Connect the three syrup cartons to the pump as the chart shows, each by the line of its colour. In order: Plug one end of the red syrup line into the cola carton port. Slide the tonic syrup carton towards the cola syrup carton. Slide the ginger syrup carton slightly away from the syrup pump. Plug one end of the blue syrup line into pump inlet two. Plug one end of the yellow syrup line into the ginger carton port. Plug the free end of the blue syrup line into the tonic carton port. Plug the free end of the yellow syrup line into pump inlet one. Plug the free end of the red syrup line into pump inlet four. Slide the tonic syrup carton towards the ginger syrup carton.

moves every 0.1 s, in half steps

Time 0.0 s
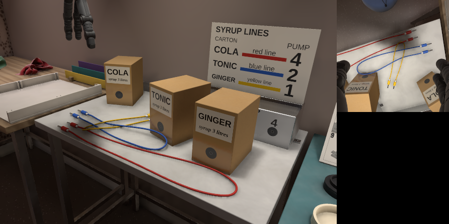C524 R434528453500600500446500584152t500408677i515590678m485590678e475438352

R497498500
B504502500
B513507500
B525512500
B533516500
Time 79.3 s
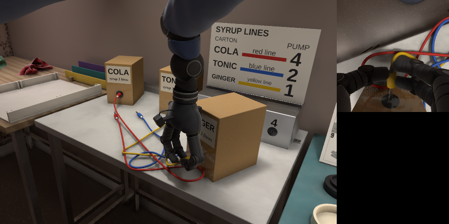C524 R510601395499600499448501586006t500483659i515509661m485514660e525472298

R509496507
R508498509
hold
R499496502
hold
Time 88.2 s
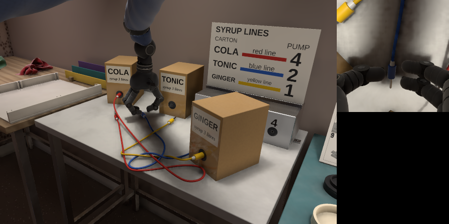C524 R476607492496599510408500461025t500476657i515523659m485524659e498472385

R499532502t500500502i500500501m500499501
R497524500t500502500i500498500m500498500
R497520500t500498501i500501501m500501501
R499510502500502500500t500499501m500500501
Rt500499501
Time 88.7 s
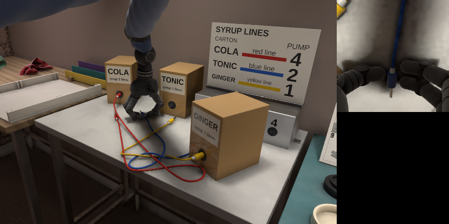C524 R476612492496599510408500462023t500476658i515521658m485523660e498477386

Ri500502502
Ri500502503
Rt500504501i500498503m500496500
R497504500i500497502m500495500
Rt500504500m500495500
Rt500504500i500497501m500495500
Ri500497502m500495500
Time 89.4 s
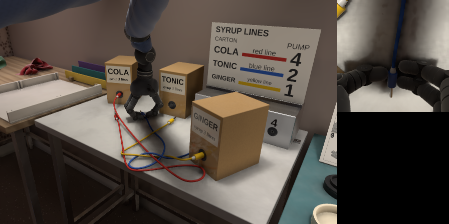C524 R476612492496599510408500462014t500481658i515518658m485517660e498477387

Rt500503500i500497502m500495500
R497504500t500497501i500497502m500500499
Rt500497500i500497501m500501499
R497504500i500497501
Ri500497502
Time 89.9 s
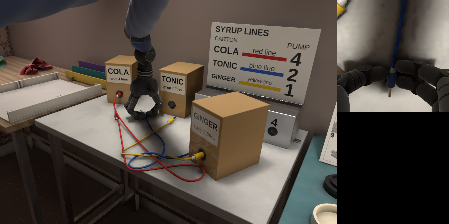C524 R476612492496599510408500462012t500480658i515513658m485517660e498477387

Ri500497502
Ri500497502
Ri500497501
Ri500497501
Ri500497501
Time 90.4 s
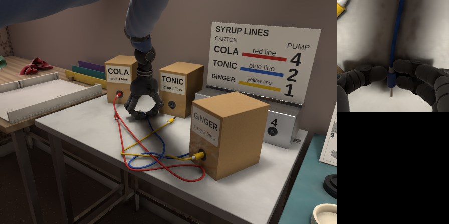C524 R476612492496599510408500462011t500479658i515509659m485517660e498477387

R497502500t500504499i500499500m500497499
Rt500509496i500496498m500494497
Rt500514493i500493496m500490495
Ri500492496m500490495
Rt500512494
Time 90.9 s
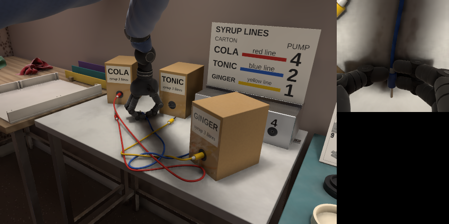C524 R476612492496599510408500462007t500483657i515509658m485515659e498477387

hold
Ri500491496
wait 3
R497500500
R497496500
R497490500
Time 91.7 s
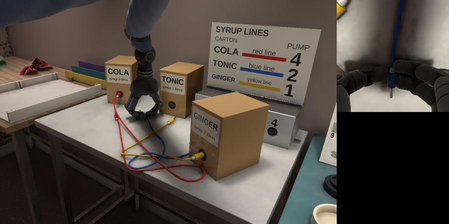C524 R476612492496599510408500462007t500483658i515509659m485515659e498477386

R497482500t500509496i500492497m500492497
R497472500t500508496i500493497m500493497
R497466500i500493497
R497464500t500509496
R497466500e494482498
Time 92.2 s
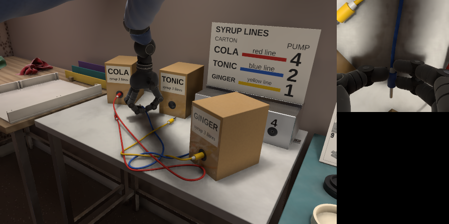C524 R476604492496599511408500461007t500483658i515510660m485515660e498473385

R498472499e493484499
R498480499
R499488502
hold
R497498500
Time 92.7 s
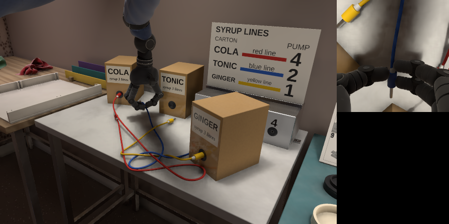C524 R477601492496599510408500461007t500483658i515510660m485515660e497469384

hold
hold
R495478496500502500500
R495454491498506499500
R499424479498516499500t500510495i500491496m500492496
R502406471498526499500e504452462
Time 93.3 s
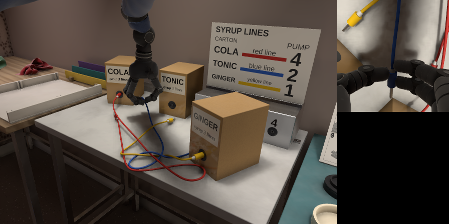C524 R476593490497599510406501467007t500483658i515510660m485515660e498464380

R515404466497538500500e505452458
R523418467497544500500t500511494i500490495m500490496
R533448468496548499500t500512493i500489494m500489495
R542478470494552501500t500513493
R544518471494554501500
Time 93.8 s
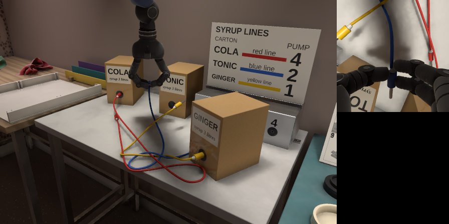C524 R484575481501600509400500507006t500483658i515510661m485514660e501457369

R538550474497552500500e528544494
R529576482497546500500e523556506
R523586490497540500500e520564516
R516580502498530499500
R513564516498520499500
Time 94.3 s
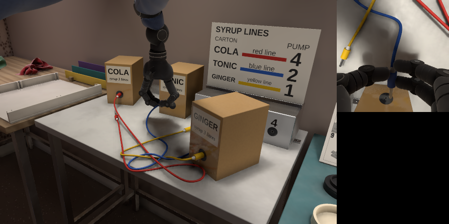C524 R493594477503600506411500546006t500484658i515510661m485514660e507470370

R509544520498512499500
R508524519
R504508511
Rt500511494m500490495
Rt500509495i500491495m500492496
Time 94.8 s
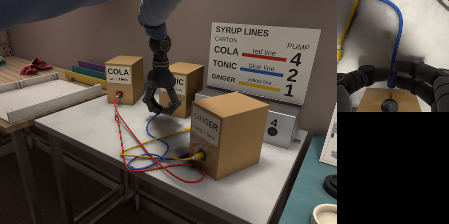C524 R495601480503600505414501551006t500484658i515510661m485514660e506476375

hold
R499496502
R505496509499498502500
R510496516496498502500
R509498517
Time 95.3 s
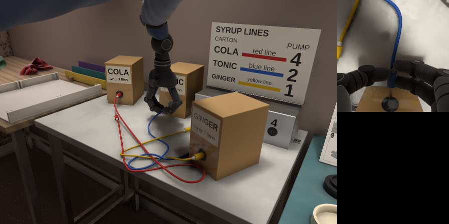C524 R497601482503600504413500550006t500483658i515510661m485514660e505476377

R505498517
R506496515
R504496514
R504496514
R504498511
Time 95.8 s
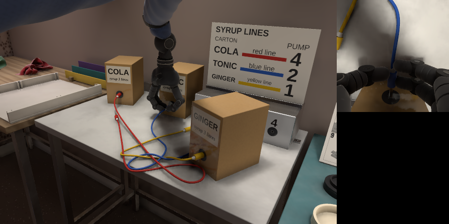C524 R499601486502600503413501550006t500483658i515510661m485514660e503477380

R501498506
hold
hold
R501498506503500500500
R504498511504500498500
R511496522
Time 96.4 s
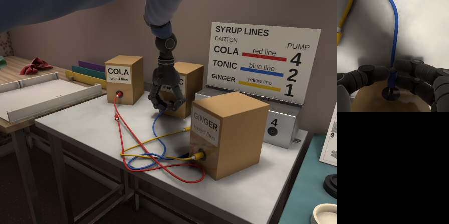C524 R500601487503600505413500550006t500483658i515510661m485515660e503478380

R517496534t500511495i500490495m500491496e480506528
R514496531t500512494i500489494m500489495
R511496524501500498500t500513492m500488494
Rt500513492i500488493
R504496508
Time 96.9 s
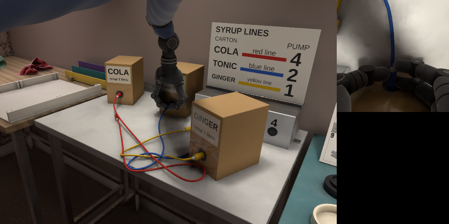C524 R502601492504600506413500549006t500484658i515510661m485515660e501478384

Rt500513493
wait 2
R502496507t500512493i500489494m500489494
R501496506t500506496i500496496m500495496
R502496504t500494499i500509498m500507498
R500494503t500486500i500520500m500514499
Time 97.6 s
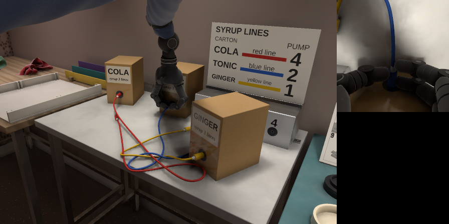C524 R503601492504600506413500549011t500482658i515513659m485517659e501478384

R499492502t500484501i500519500m500515500
R497488498i500514501m500515502
R495474491t500495501m500512501
R496458479t500499500m500509501
R509442456499504502500m500501500
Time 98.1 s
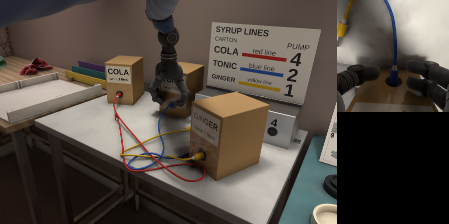C524 R503595489504600506413501550043t500468659i515531660m485535660e502475381

R525432436500510500500m500497500
R539442421501520498500m500495500e534466425
R546464419501530498500e535480423
R551494426501538498500e539504429
R549524435501538498500e539526441
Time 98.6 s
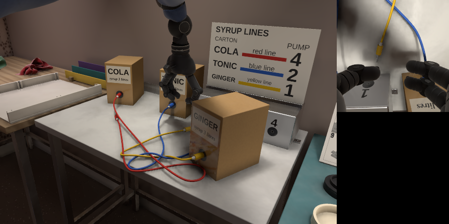C524 R515586469507600507428500570041t500468659i515531660m485531660e511468360

R537542450501532498500e533538462
R522548469501522498500e522536479
R510540485500512497500
R502528494
R498514499
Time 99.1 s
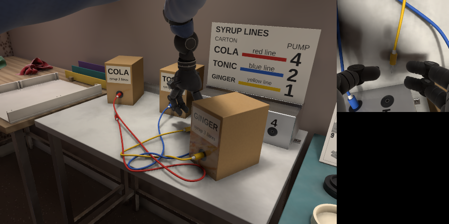C524 R519597463509599506439501579040t500468659i515531660m485530660e516475354

hold
hold
hold
R494512501500502500500t500504500i500496500m500496500
R491530498500506500500t500505500i500495500m500495500
R487544497500506500500i500495500m500495500
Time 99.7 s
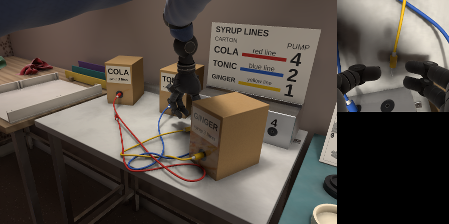C524 R519600462509599506440501580035t500470659i515528660m485528660e517477355

R485546496500506500500t500503500i500495500m500495500
R488540496t500503500i500496500
R493532499e505522504
R497526500t500499500i500499500e502518507
R499518502t500501498i500497499m500497499e502514504
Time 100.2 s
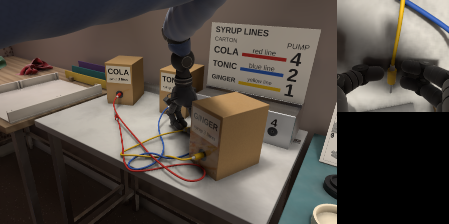C524 R517610462509599506442501582026t500474659i515523660m485523660e518484357

R498510499t500502500i500499500m500499500
R498504499t500502499i500499500m500498499
Rt500504499i500497500m500497499
Rt500501500i500502502m500501500
Rt500503501i500499502m500497501
Rt500504501i500498502m500496501
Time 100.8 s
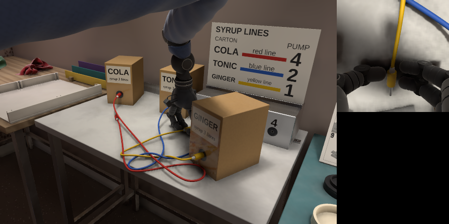C524 R517612462509599506443500582021t500477658i515520658m485521659e518484357

hold
Rt500504500i500497502m500495500
Rt500503500i500497502m500495500
Rt500498501i500497502m500500499
Rt500498500i500497501m500501499
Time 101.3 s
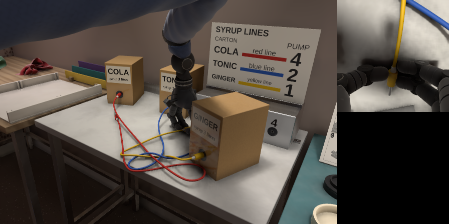C524 R517612462509599506443500582012t500482658i515515659m485516661e518484357

R497502500i500497501
Ri500497501
Ri500497501
Ri500497502
Rt500501500i500502501
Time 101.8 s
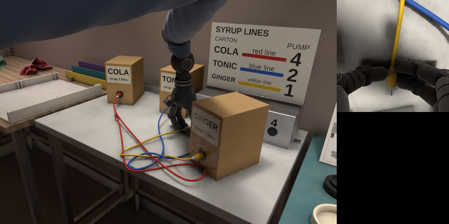C524 R517612462509599506443500582012t500480658i515511659m485517660e518484357

Rt500505498i500499500m500497499
Rt500510496i500495498m500493497
Rt500513493i500492496m500490495
Rt500512494
Ri500491497m500490496
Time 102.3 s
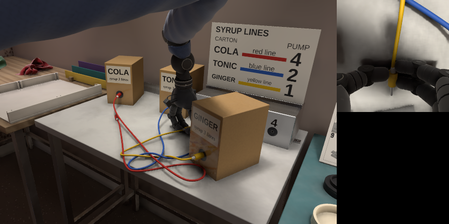C524 R517612462509599506443500582008t500483657i515511658m485516659e518484357

hold
hold
R498500499t500511494
R498498499
R498496499
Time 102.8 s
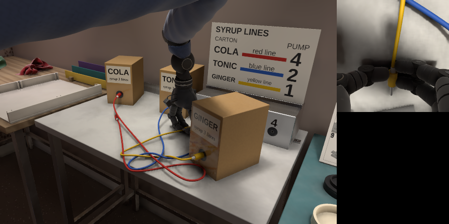C524 R517612462509599506443500582008t500483657i515511659m485515660e518484357

R498492499
R498484499
R497474500
R496466502
R496464502
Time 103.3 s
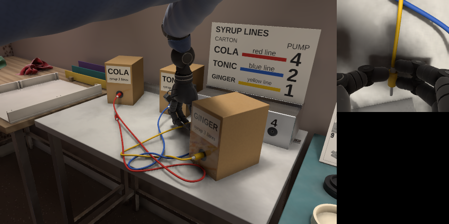C524 R517608462509599506442500582008t500483658i515511659m485515660e518482356

R497466500
R498472499
R500478500
R499486502
hold
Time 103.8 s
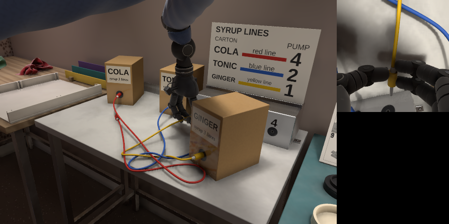C524 R517601462509599506442500582008t500483658i515511659m485515660e517478355

R497496500
hold
hold
R496478499498498499500
R498458496498494496500e490470500
R502446491495482491500
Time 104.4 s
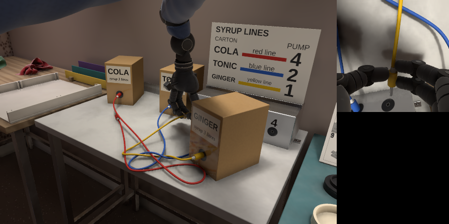C524 R518596461511599505439503580008t500483658i515511659m485515660e516475354

R510452485490470487500
R520482485490464484500
R527514488492466484500
R531540496494474488500
R532544508496484492500e500524523
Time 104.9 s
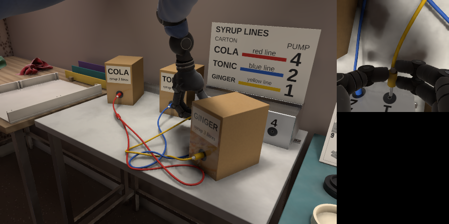C524 R525597458522598503421516559008t500483658i515511659m485515660e513469356

R526536513497492495500e497520523
R514518514500496497500
R505504509
hold
R497496500501500498500
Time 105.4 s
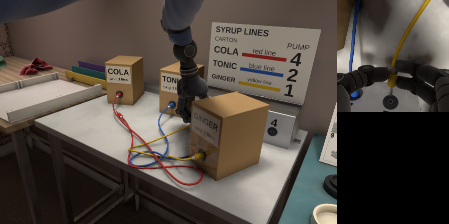C524 R528601460523597503420518557008t500483658i515511659m485515660e513472360

hold
hold
R504498508499498502500
R509500515496496502500
R510500516
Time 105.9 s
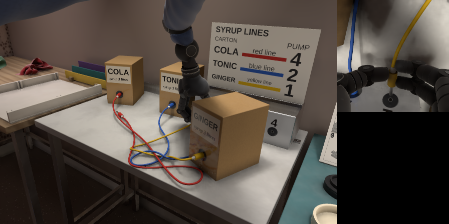C524 R529602462523597502419518556008t500483658i515511659m485515660e512472361

R508498516
R507498513
R506498512
R506498512
R504496511
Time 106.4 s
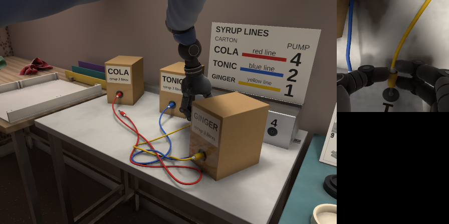C524 R532602466523597502419518556008t500483658i515512660m485515660e511474364

R502498507
hold
hold
R497496500
hold
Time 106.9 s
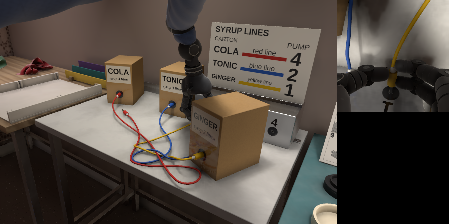C524 R533602466523597502419518556008t500483658i515512660m485515660e511474365

hold
R499498504
R504498508
R511496519
R517494526
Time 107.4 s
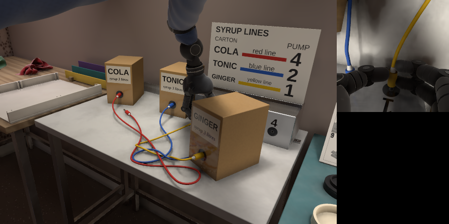C524 R534602469523597502419518555008t500483657i515512660m485515660e511475366

R516496525
R514496521
R509496515
hold
hold
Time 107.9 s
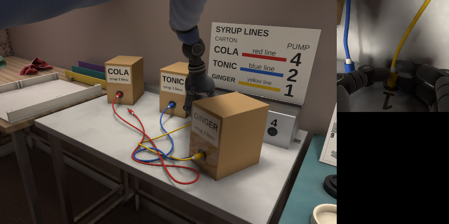C524 R536602471523597502418518555008t500483657i515512660m485515660e510476369

hold
hold
hold
hold
hold
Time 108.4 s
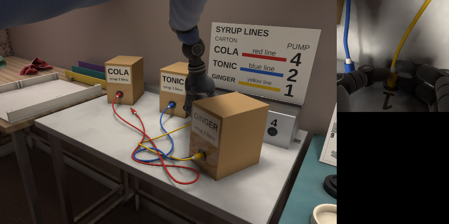C524 R536602471523597502418518555008t500483657i515512660m485515660e510476369

hold
hold
hold
hold
R502496507t500511495
R500496503t500502498i500500498m500499498
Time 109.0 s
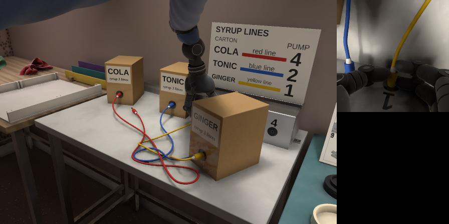C524 R536602471523597502418518555008t500483657i515512660m485515660e510476369

R499496502t500491500i500513500m500510500
R499496502t500485502m500514500e497502508
R497494500t500484503i500518501m500516501e495498506
R493488499t500490503i500511501m500515502
R482474496t500497501m500511501
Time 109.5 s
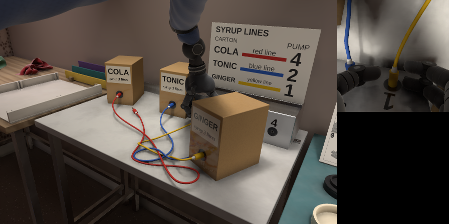C524 R536601470523597502419518555039t500468660i515529660m485530660e510474368

R468460495499498502500i500502500m500507501
R444446499500490503500t500501499m500499500
R424436509500482503500t500501499m500496500
R409438522500476503500e481460505
R399450534501474506500e475468519
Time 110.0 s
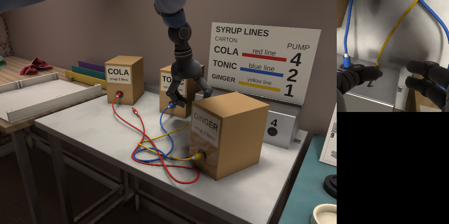C524 R523589471521598505414516547041t500468659i515531660m485533660e507465366

R395466542501472506500e475480529
R393478545501472506500e474490536
R394486546499470507500e473496540
R394492546499468507500e472500542
R397496549499466507500e474506543
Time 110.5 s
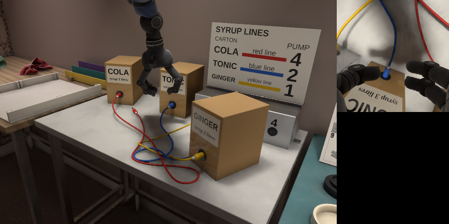C524 R492583484514599510403512520040t500468659i515531660m485531660e499460375

R400498549499462507500e472506544
R405502549499460507500e471510546
R413508548499458507500e470510545
R431522545498454509500
R455536538498452509500
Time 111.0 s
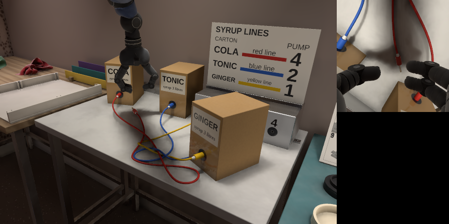C524 R469585498503599512402505482040t500468659i515531660m485531660e490461387

R480548525498460509500
R498548516498470506500
R505540507500482503500
R500528503502490501500
R498514499
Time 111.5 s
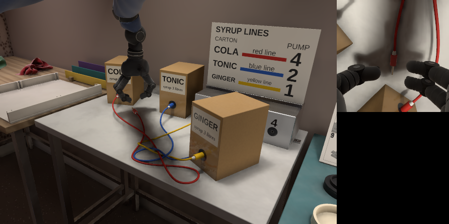C524 R467596502496599510409500458040t500468659i515531660m485531660e490468392

hold
hold
hold
R500514497500502500500t500505500i500495500m500495500
R499532494
